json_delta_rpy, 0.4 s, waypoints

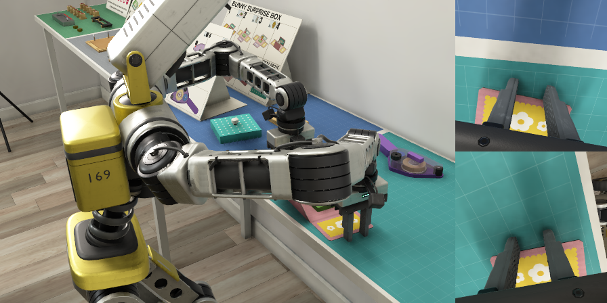R 425 -251 12, 1 -1 -100, -100 -8 0, 29. L 405 39 12, 0 1 -100, 100 8 0, 31. Base. Camera -92 -1053 713, 26 84 -47, 95 -32 -5

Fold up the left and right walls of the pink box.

{"right": {"position": {"x": -0.4, "y": 2.4, "z": 0.0}, "rotation": {"roll": 0.9, "pitch": 0.2, "yaw": -0.5}}, "left": {"position": {"x": -0.6, "y": -2.0, "z": 1.0}, "rotation": {"roll": -0.9, "pitch": -0.1, "yaw": -0.5}}, "base": {"forward": -0.1, "left": 0.0, "turn_left": 0.0}}
